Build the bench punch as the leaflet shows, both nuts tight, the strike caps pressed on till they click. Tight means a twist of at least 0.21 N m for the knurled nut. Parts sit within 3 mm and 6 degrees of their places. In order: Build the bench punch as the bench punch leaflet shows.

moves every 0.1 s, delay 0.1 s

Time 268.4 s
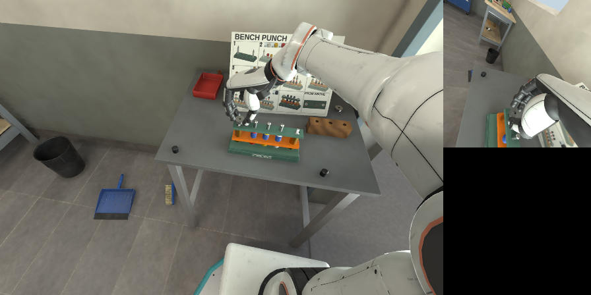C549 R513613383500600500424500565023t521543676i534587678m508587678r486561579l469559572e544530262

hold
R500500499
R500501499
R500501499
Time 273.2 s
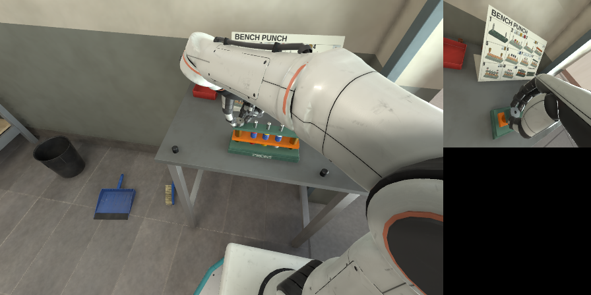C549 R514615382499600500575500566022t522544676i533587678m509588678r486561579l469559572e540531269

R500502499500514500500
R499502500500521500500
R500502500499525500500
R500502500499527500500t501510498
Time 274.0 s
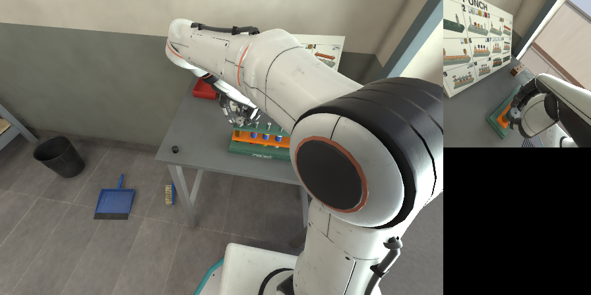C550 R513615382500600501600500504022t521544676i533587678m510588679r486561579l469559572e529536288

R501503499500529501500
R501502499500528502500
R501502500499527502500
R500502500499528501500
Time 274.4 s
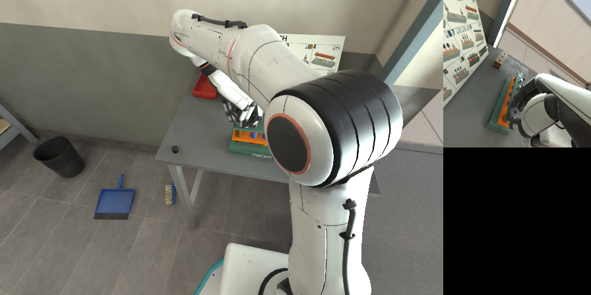C550 R513615381500600501595501467022t522544676i533587678m509588678r486561579l469559572e526539296

R500502499499527501500
R500502499500527501500
R501502499500527501500
R500501499499522501500
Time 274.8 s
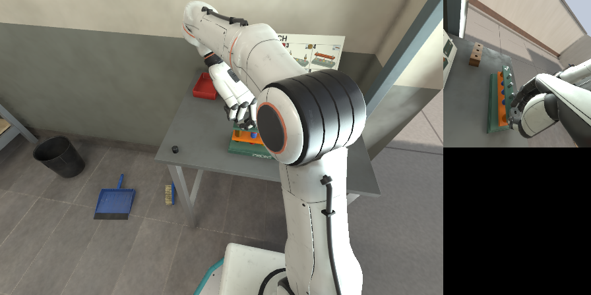C550 R513615381500600501574501432022t522544676i533587678m509588678r486561579l469559572e525544305

R500501499499515501500
R500502499500508501500t500511497
hold
hold
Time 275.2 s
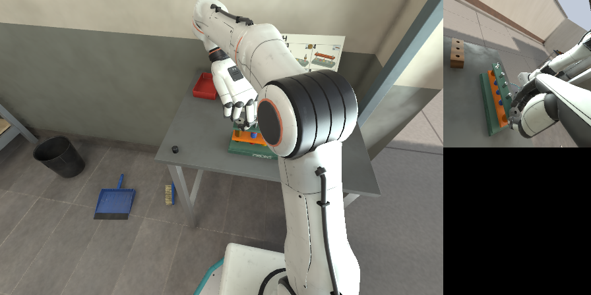C550 R513615381499600501559501419023t522544676i534586678m509588678r486561579l469559572e526547310

Rt500508498i500496499m500495498
Rt500503500i500499500m500498500
R500501499500500500500t500499500i500501500m500501500
Rt500499500i499502500m500501500
Rt500498500i500502500m500502500
Rt500498500i500502500m500502500
Rt500495500i500505500m500506500r500499502l500499502
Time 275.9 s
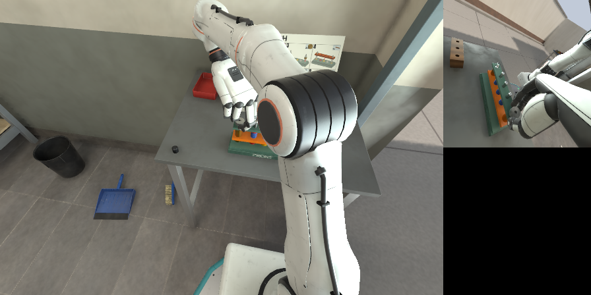C550 R513615381500600501559501419026t522542677i533589678m509590678r486561579l469559572e526547310

Rt500496500i500506500
Rt500498500r500497508l501497507
Rr500498505l501498505
Rr500498509l501497505
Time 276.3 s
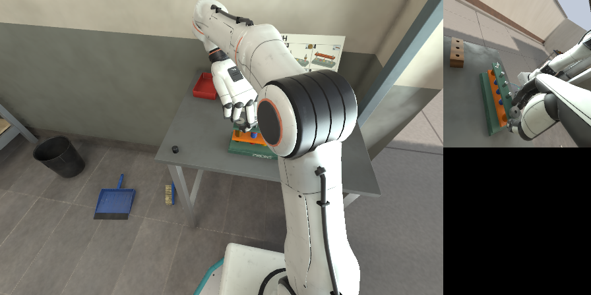C550 R513615381499600501559501419037t522538677i534595678m509596678r486559585l469557577e526547310

Rr500499507l501498504
R500498499r500499506
R501494499l501500503
R501489498500499500500
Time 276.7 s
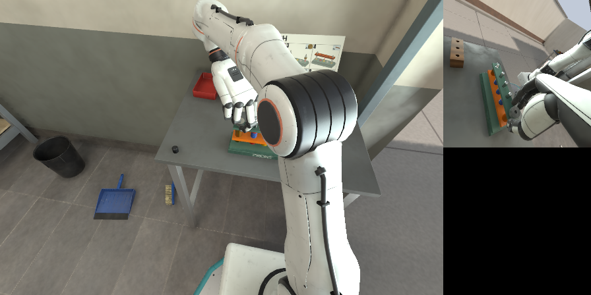C550 R513615381499600501559501419037t522538677i534595678m509596678r486557592l470554582e526547310

R501486498501495500500r500500501
R501487498501490500500l500501501
R501488499499486500500l500501501
R501491499499482500500
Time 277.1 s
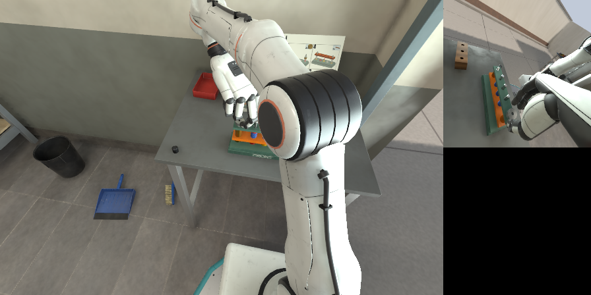C550 R513610381499600502565502424037t522538677i534595678m509596678r486557594l470555584e526546307

R500496498500476500500
R500498498501469499500
R500499499501463499500
R500499498501459500500
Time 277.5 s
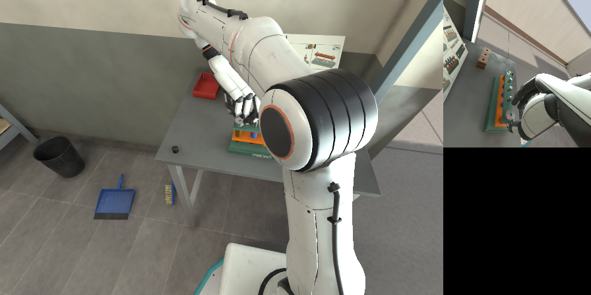C550 R513608381499600500588501453037t522538677i534595678m509596678r486557594l470555584e526542300

R501498498501457500500
R501497498501457500500
R500498499501457500500
R500499499501457500500
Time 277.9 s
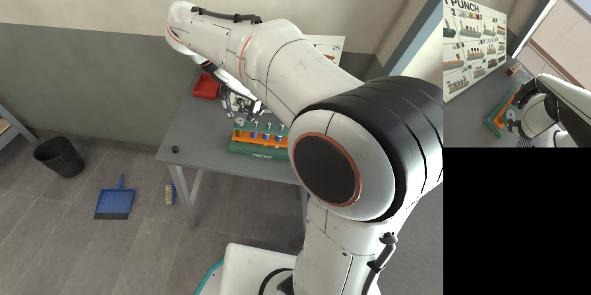C549 R514608381499600499599501515037t522538677i534595678m509596678r486557594l470555584e531534284

R501499498502457501500
R501498498502457501500
R501498498502457501500
R501498499501458501500
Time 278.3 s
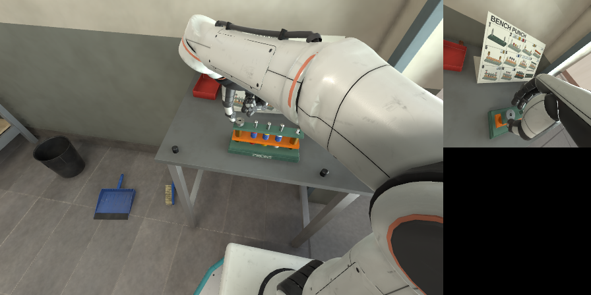C549 R514608382500600498569501573037t522538677i534595678m509596678r486557594l470555584e542531266

R501498499502462501500
R501499499502468502500
R501499498501470502500
R502499499501473501500
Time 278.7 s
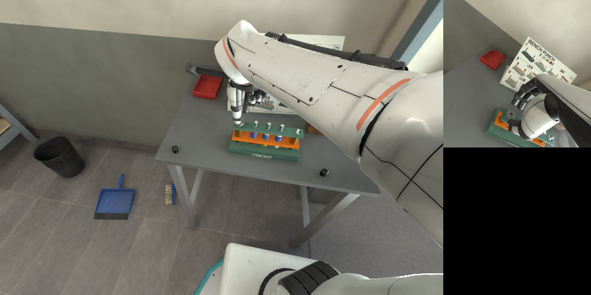C549 R514608382501600498512502599037t522538677i534595678m509596678r486557594l470555584e547531252

R502499500501476501500
R502499500501477502500
R502499500501477502500
R502499500501477501500
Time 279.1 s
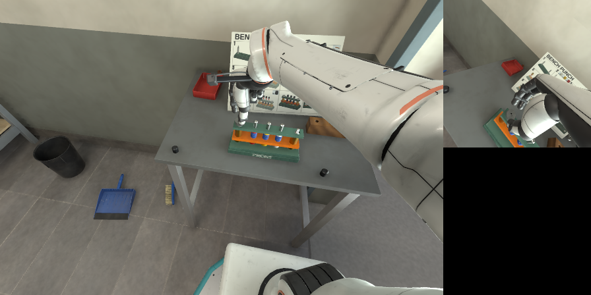C549 R514608382501600499474501597037t522538677i534595678m509596678r486557594l470555584e546531251

R501500500500477501500
R501500500500477501500
R501499500500475502500
R500499500499473502500
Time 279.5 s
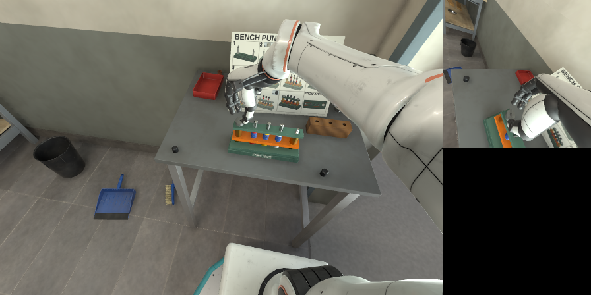C549 R513608383502600500446501584037t522538677i534595678m509596678r486557594l470555584e545531254

R500499501499472501500
R501500500499468501500
R501500500499465501500
R501500500499461501500
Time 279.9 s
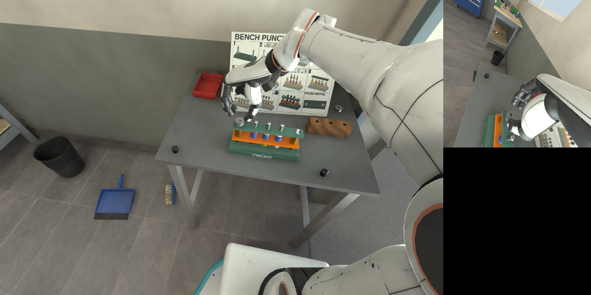C549 R513608383502600500415501553037t522538677i534595678m509596678r486557594l470555584e544531265

R501500500498459501500
R501500500498460501500
R501500500498463500500
R501501500498470500500
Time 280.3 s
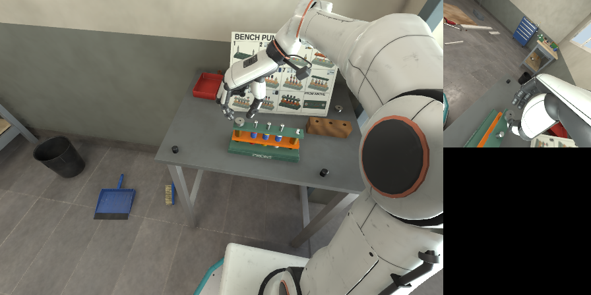C550 R513608383501600502400501495037t522538677i534595678m509596678r486557594l470555584e544533284

R501504499498478500500
R501507499498484500500
R501511499498488500500
R501512499498492500500
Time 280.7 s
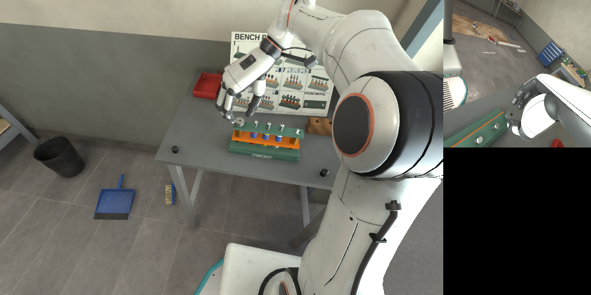C550 R512610382500600502409501459037t522538677i534595678m509596678r486557594l470555584e544537295

R500510499499496499500
R501506499500498499500
R501504499
hold
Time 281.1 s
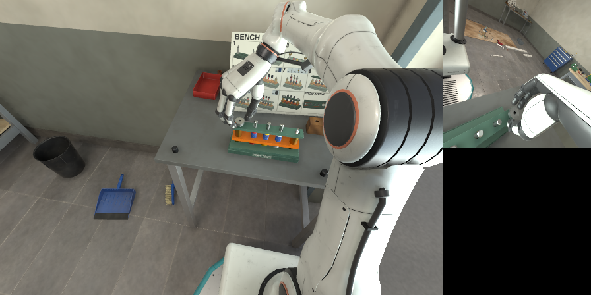C550 R512614382501600501413501451037t522538677i534595678m509596678r486557594l470555584e543539299

hold
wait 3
R500499498
hold
hold
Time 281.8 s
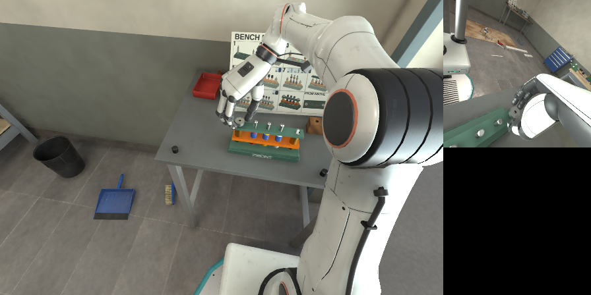C550 R512615382501600501413501451037t522538677i534595678m509596678r486557594l470555584e543539299

Rm500499499
Rt500505500i500496500m500494499
Rm500495500
Ri500496500m500496500
Rt499504500i500496500m500496500
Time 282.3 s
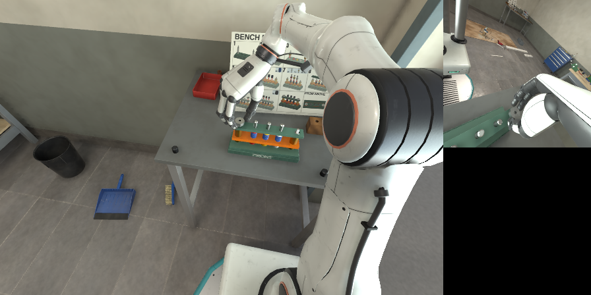C550 R512615382501600501413501451029t522542677i534592678m509591678r486557594l470555584e543539299

Rt499499500i500496500m500495500
Ri500496500
R501499499i500496500m500501500
Ri500496500
Ri500498500
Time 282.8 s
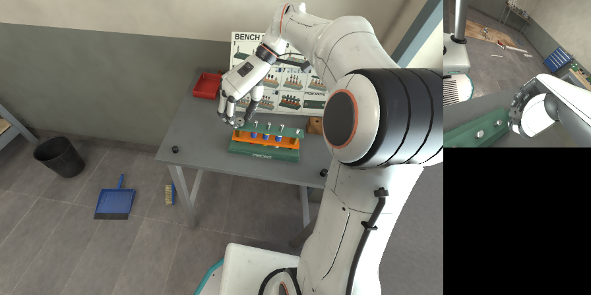C550 R512615382501600501413501451026t521541677i534587678m509588678r486557594l470555584e543539299

Rt500506499m500496499r500500499
R501499499500505500500t501508498i499497498m500494498r500500496l500500496
R501499499500513500500t501506499i499498499m500495499l501500496
R501499498500517500500t501506499i499497499r500500496l501501496
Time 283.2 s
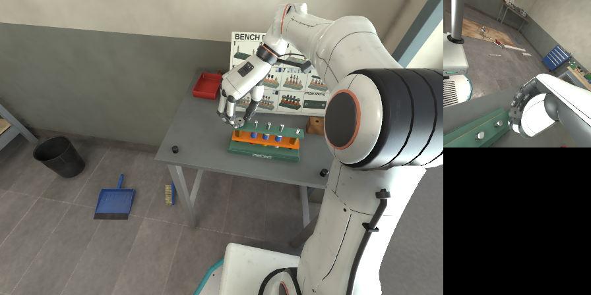C550 R512615382501600500410501456023t521543676i534586678m509588678r486557591l470556582e543539298

R501499498500518501500t501507498m500495498r500500496l501501496
R501499498501518501500t501509498i499496499m500494498r500500496
R501499498501519500500t502510498i499496499r500501496l500501497
R501499498501519500500t502511497i499495498m499493497r500501496l500501497
